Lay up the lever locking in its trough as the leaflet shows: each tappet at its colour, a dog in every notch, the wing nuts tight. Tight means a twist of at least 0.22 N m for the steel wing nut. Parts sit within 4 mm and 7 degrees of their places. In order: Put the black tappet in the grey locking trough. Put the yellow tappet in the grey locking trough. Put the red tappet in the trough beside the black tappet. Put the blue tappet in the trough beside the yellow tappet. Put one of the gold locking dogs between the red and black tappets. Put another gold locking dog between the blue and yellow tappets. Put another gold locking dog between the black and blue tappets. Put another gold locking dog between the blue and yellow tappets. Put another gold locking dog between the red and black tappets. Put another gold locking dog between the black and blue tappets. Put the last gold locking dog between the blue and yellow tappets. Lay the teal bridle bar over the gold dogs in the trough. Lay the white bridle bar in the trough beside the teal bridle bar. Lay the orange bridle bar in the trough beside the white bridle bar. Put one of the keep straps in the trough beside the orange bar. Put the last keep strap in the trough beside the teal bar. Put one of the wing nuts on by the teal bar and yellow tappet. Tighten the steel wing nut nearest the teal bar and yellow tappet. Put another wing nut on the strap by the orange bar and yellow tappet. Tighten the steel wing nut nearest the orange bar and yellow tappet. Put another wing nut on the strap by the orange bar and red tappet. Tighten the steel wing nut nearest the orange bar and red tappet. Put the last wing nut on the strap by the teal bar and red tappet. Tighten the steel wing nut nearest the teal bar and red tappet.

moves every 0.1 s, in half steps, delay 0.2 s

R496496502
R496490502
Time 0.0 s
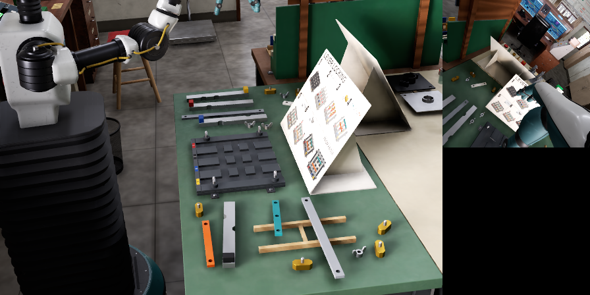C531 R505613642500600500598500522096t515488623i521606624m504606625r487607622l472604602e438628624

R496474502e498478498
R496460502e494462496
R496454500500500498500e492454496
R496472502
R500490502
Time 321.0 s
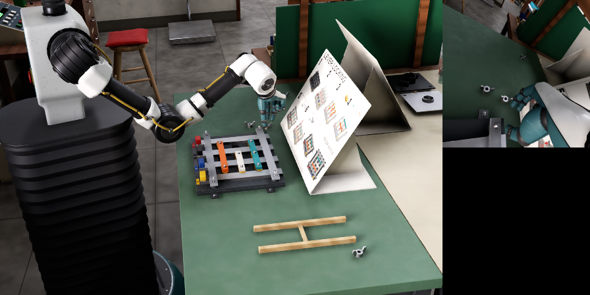C531 R527704637499600499532501595034t515522624i524570625m506572626r490540566l479539559e449682595

R500500541500468498500t499497501i500503501m500501501r500500501l500500501
R498498520500484498500
R496496509500494498500
R498496502500498500500
Rt500499500
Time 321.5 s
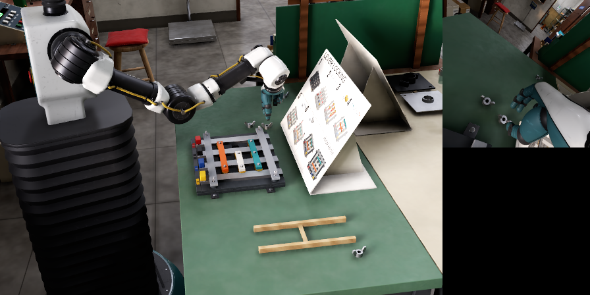C531 R528705648499600500500500600028t515526624i523569626m506569625r490540566l478539560e457670602

hold
hold
R498508502
R496520501
R496534499
R496540499500500498500
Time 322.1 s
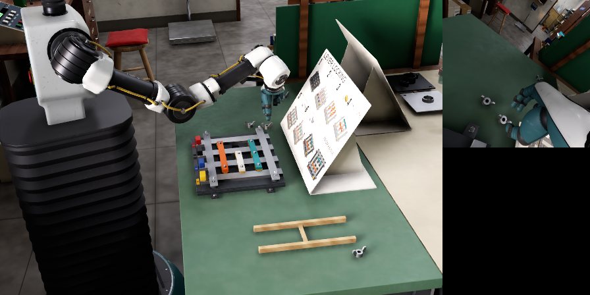C531 R528706648499600500499500600030t515524624i523569626m506570625r490540566l478539560e457670603

R496536499
R496524501
R498510502
R498506502
hold
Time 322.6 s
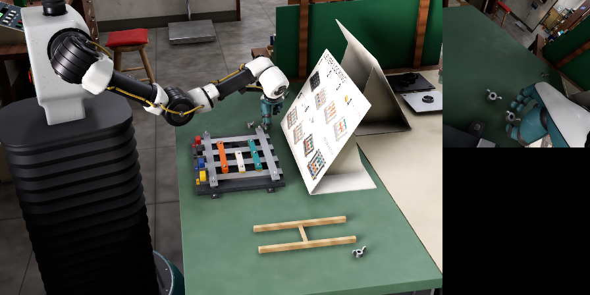C531 R528714648500600500500500600030t515524624i523569626m506570625r490540566l478539560e456672602

hold
hold
Rt500504500i500494500m500495500
hold
Rt500504500i500493499m500495500
Rt500504500i500493499m500495500
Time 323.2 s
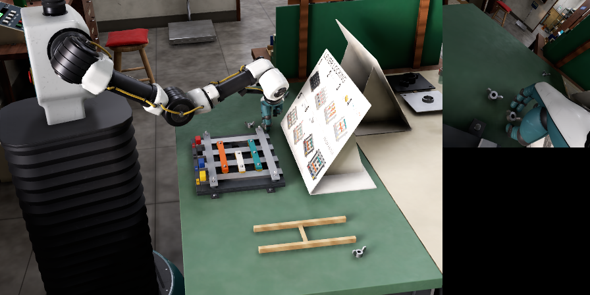C531 R528716648500600500500500600027t515526624i523567626m506567625r490540566l478539560e456672602

Ri500494500m500495500
Rt500504500m500495500
Rt500504500i500496500m500495500
Rt500499500i500500499m500495500
Rm500495500
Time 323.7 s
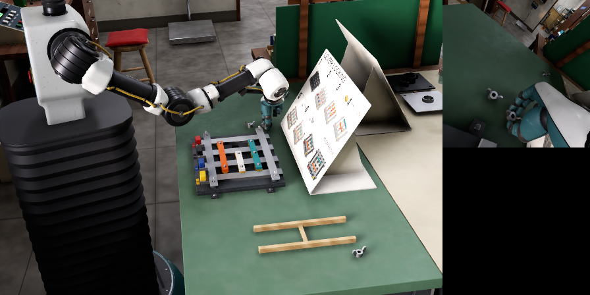C531 R528716648500600500500500600015t515530624i524559626m506560625r490540566l478539560e456672602

Rm500495500
Rt501503499m500500499
Rt501509498i500497499m500498498r500500499l501500498
Rt501511498i499496499m500498498r500500497l501500497
Ri499495499
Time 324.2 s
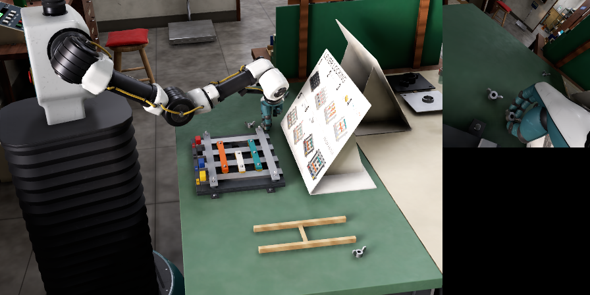C531 R528716648500600500500500600012t515529624i524559625m506554625r490540566l478539560e456672602

Rt501507498r500500497l501500497
Rt501508498i499493498m500497499r500500497
Rt501511497i499492497m500496498l501500497
Rt501512496r500500497
Rt502513496i498491497m500495498l500500498
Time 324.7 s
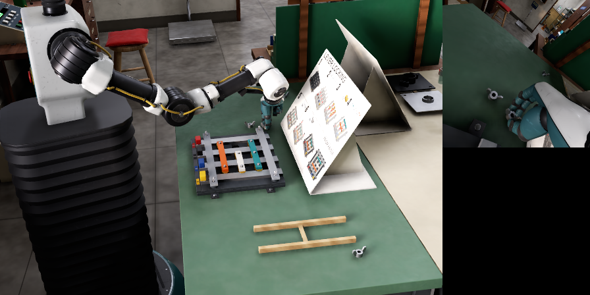C531 R528716648500600500500500600009t515533624i524559625m506554624r490540562l479539556e456672602

Rt502514496r500501497l500500498
Ri498491497
Rm499495498r500501498l500501498
Ri498490497r500501498
R496494499t502515495
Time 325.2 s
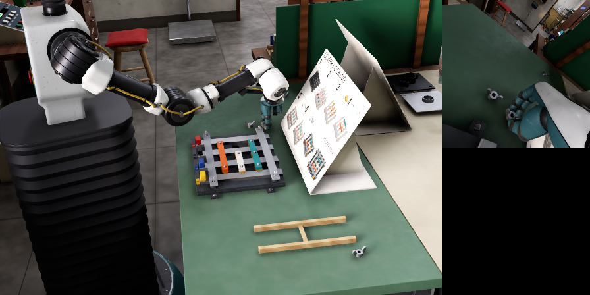C531 R528716648500600500500500600007t515534624i524559625m506553624r490541558l479539553e456672602

R496488499m500495497r499501499l500501499
R497464495t503516495i499489496r499501499
R498430487m500495497
R500414459500498500500i498489496r500501499l500501500
R498428418500496500500t502517494
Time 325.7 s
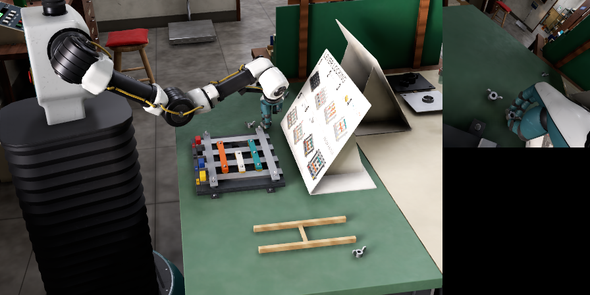C531 R528713648500600500500500600007t515534624i523559626m506553624r490542556l478541551e456672602

R497458383500496500500t503518493i497488495m499494497
R498482367500496500500
R498494365500496502500
R498498365500494502500t503518494
R498498367500494502500
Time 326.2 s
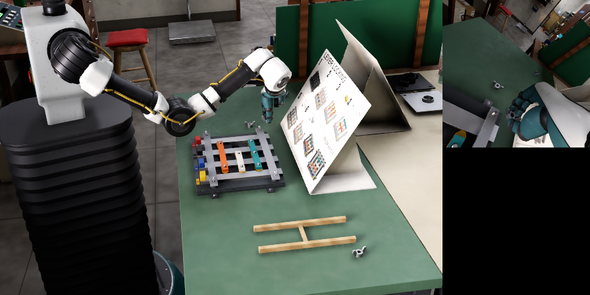C531 R528700628501600500497500600007t515534624i523558625m505552624r490543556l478542551e458675589

R498498367500494500500
R498498367500496500500
R498496365500496500500
R498494365500496500500
R498496365500494500500m500495498
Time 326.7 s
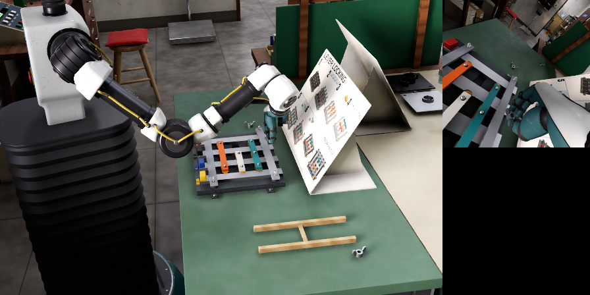C531 R528700592500600500493500600007t515534624i523558625m505552624r490543556l478542551e458676555

R499498384
R499502412
R498502449500498502500
R496500477
R497498493
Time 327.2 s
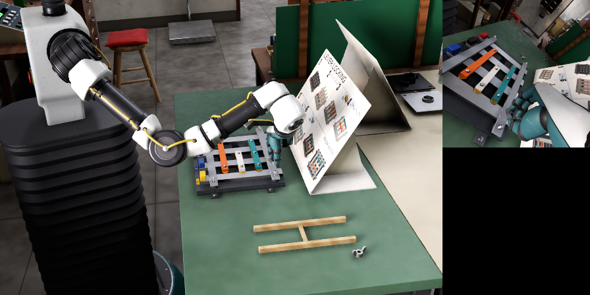C531 R528701565500600501490499599007t515534624i524558625m505552624r490543556l478542551e457669538

R496498499498500500500
hold
hold
hold
hold
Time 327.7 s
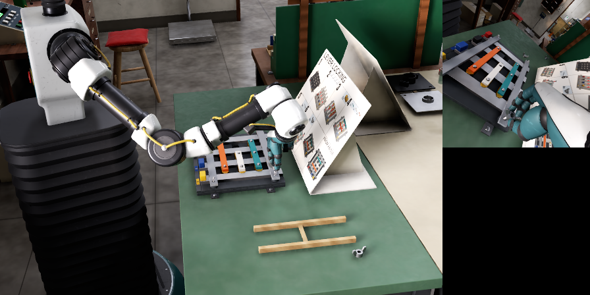C531 R528701563500600500489500599007t515534624i524558625m505552624r490543556l478542551e457669537

R502496502504500503500
R504496503507500505500
R502500502507500505500
R498504502
R498506500
R498506500
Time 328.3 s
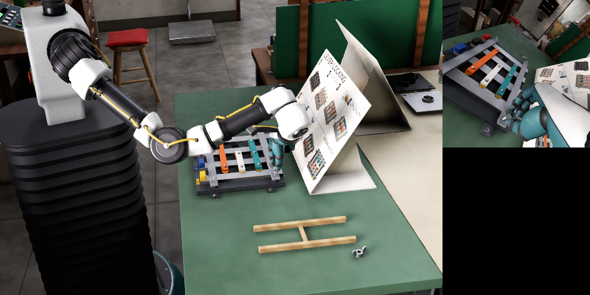C531 R529702563497600503489496599007t515534624i524558625m505552624r490543556l478542551e459668539

R498504502
R499502504
R497500504
R495498503
hold
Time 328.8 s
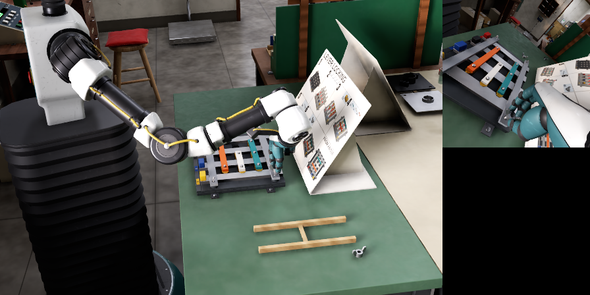C531 R529704563497600504489496599007t515534624i524558625m505552624r490543556l478542551e459668539

R494500501
R494500499
R496502497
R498496500
hold
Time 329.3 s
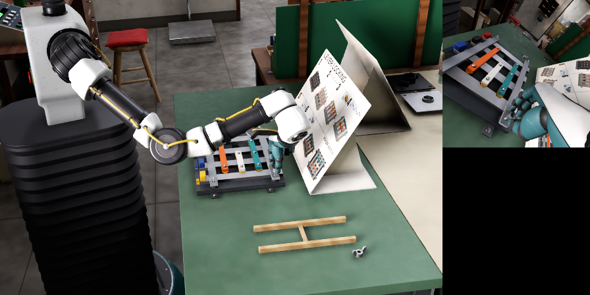C531 R529704563497600503489496599007t514534624i524558625m505552624r490543556l478542551e458668539

hold
Rt502518494i498487495m500496498
hold
R498496502
R498496500
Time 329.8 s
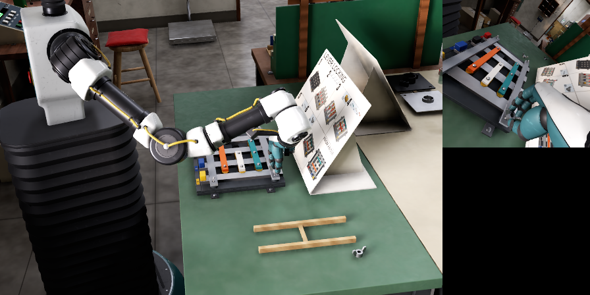C531 R529704563497600503489496599007t515534624i524558625m505552624r490543556l478542551e458668539

R498490500
R498486500
R498482502
R496486501
R496488501
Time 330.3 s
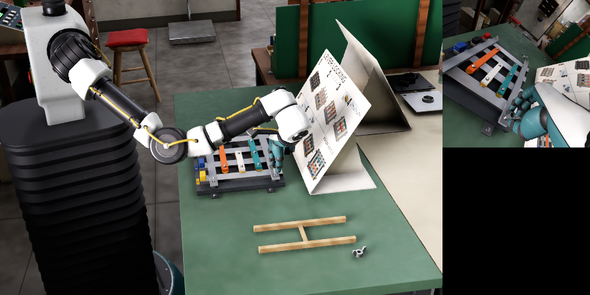C531 R529703563497600503489496599007t514534624i524558625m505553625r490543556l478542551e459668539

R498492502
hold
R497494504
hold
R496496501t504517494i497486494
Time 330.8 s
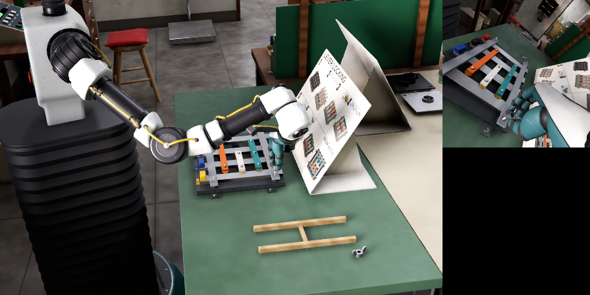C531 R529701563497600503489496599007t514534624i524558625m505553625r490543556l478542551e459668539

hold
hold
hold
R496502499501500494500
R496506499504500491500
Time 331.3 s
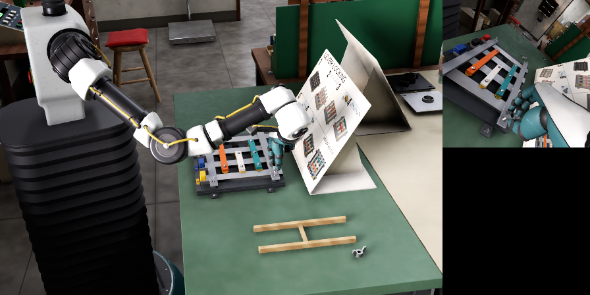C531 R529701563497600503489496599007t514534624i525557625m505553625r490543556l478542551e459668539

R494508499
R496506499501500496500
R498504502t505518494
R499502504
R497500505
